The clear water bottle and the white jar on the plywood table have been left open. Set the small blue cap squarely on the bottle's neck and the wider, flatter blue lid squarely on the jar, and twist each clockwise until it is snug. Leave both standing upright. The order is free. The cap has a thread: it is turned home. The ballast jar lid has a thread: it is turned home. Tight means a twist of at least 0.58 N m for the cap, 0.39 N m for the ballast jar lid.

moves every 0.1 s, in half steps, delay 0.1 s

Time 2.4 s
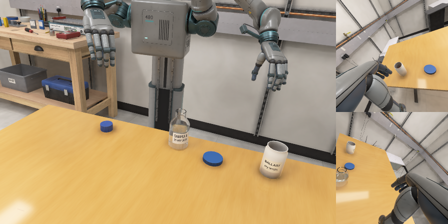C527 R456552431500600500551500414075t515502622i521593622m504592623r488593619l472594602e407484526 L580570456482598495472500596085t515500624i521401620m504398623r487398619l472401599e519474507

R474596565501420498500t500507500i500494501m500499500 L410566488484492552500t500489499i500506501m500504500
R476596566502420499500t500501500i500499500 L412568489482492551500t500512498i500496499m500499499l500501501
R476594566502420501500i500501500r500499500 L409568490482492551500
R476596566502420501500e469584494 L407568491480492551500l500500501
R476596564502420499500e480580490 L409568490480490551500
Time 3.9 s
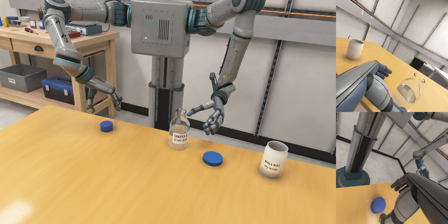C527 R445605460500600500591500542071t515505622i521590623m504591623r488591619l472591603e388528517 L531605447418539459455500590091t515506622i521400620m504399623r487398619l472401600e565506480

Rt500496500i501505499m500502500r500493500l500498501
Rt500491500i502509498m501507500r500476496l501482503 L500500500
Rt500488500i502511497m502512500r502452479l505458495
Rt500489500i502509498m502512500r504450462l508448476
Rr504467465l508461467
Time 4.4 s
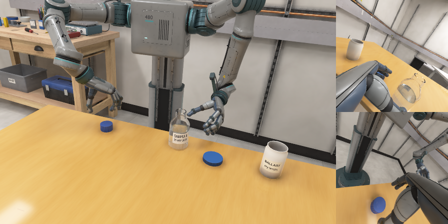C527 R445605460500600500591500542090t515495622i523600620m505600623r488554609l475561604e388528517 L531605447418539459455500590091t515506622i521400620m504399623r487398619l472401600e565506480

Rl505482473
Rl502495486
Rt501501500i500499501m500499500r500499497l502499495
R500514500t501512500i500489503m500488500l501500497 L488508492
R502538499t500512500 L467522483
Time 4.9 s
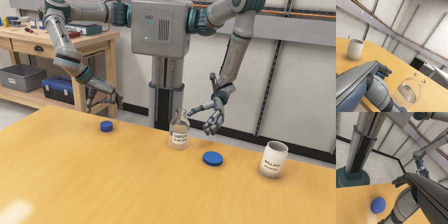C527 R445605460500600500591500542093t515491622i524603619m506604623r491532579l481532572e388528517 L531605447418539459455500589091t515506622i521400620m504399623r487398619l472401600e565506480

R502558499t500510500i500490503m500489500 L450530472
R501566498t500502500i500499500m500499500r500500499l501500500 L440532467
R500560500t500515499i499492501m500491499r500499496l501499498 L446528471
R500546500t500504500i500496501m500498500r500500499l501500500 L458520478
R500530500t501515499i499490501m500491499r500499497l501499498 L473512486
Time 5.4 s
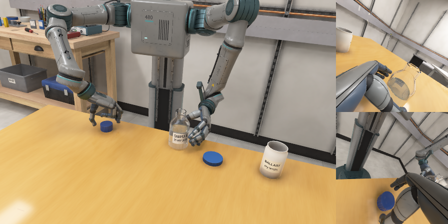C527 R446620460500600500591500542066t515508622i524589623m506590623r491531577l482532569e391535515 L518613440418539459455500590091t515506622i521400620m504399623r487398619l472401600e560513476

R502516501t500495500i500503500m500502500r500500501l500500502 L484506491
L493504496
Rl500501502
hold
hold
Rt500505500i500496500m500495500 Lt500494500i500504501m500505500r500505500l500504502
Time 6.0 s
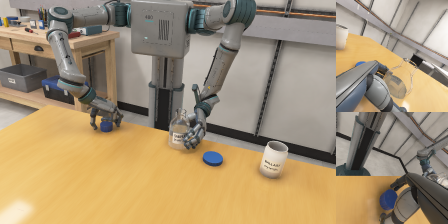C527 R446623460500600500591500542070t515505622i524590623m506590623r491531578l482532571e392537514 L514614438418539459455500590091t515506622i521400620m504399623r487398619l472401600e558516474

hold
Ri500494500m500495500 Lm500506500r500505500
Ri500494500m500495500 Lt500495500m500505500r500505500l500503502
Rt500501500i500493500m500495500 Lt500495500m500505500r500505500l500503501
Rt500502500i500493500m500495500 Lm500505500r500505500l500503501
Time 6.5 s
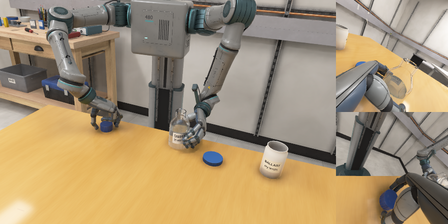C527 R446623460500600500591500542058t515510622i523583623m506583623r491531578l482532571e392537514 L514614438418539459455500590079t515499622i521404621m504406623r488406619l472406602e558516474

Rt500503500i500494500m500495500 Lt500501500i500496499m500505500r500505500l500503501
Rt500504500i500495500m500495500 Lm500505500r500505500l500499500
Rt500504500i500495500m500495500 Lm500505500r500505500l500499500
Rt500504500i500496500m500495500 Lm500505500r500505500l500500501
Rt500504500i500496500m500495500 Lm500505500r500505500l500503501
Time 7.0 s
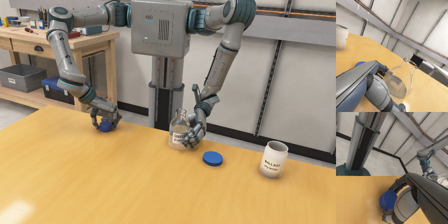C527 R446623460500600500591500542045t515515622i523574623m506576623r491531578l482532571e392537514 L515614438418539459455500589078t515500622i521400620m504414623r488413619l472407603e558516474

Rt500499500i500501500m500495500 Lm500505500r500505500l500504501
Rm500498500 Lm500505500r500505500l500503501
Rt501514497i499494499m500495498r500500498l501500499 Lm500505500r500505500l500501500
Rt502528493i499487498m500489496r500499496l502499496 Lt500493501i500503501m500501500r500495500l500501501
Rt503535488i499483496m500484494 Lt501479500i500509502m500504499
Rt502532489r500499496l502499496 Lt501467497i499516503m500508498
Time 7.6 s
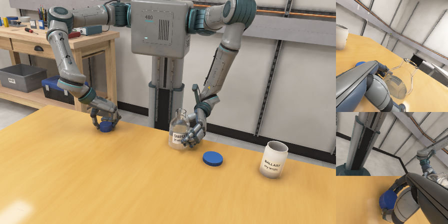C527 R446623460500600500591500542040t516517622i523572623m506572623r492531577l482532569e392537514 L515614438418539459455500589074t515499622i521401620m504419623r488419620l472412604e558516475

Rt502529491i498484497r500499496l502499496 Lt501467495i499515502m500511497r500499500
Rt502528492r500499496l501499496 L501500498t501467493i500516501m500523496r500504500l500504501
Rm499484495r500499496l501499496 Li500513501l500506502
Rr500499496l501500496 Lt501467493r500505500
Rr500499496 Lt501465493i500509501
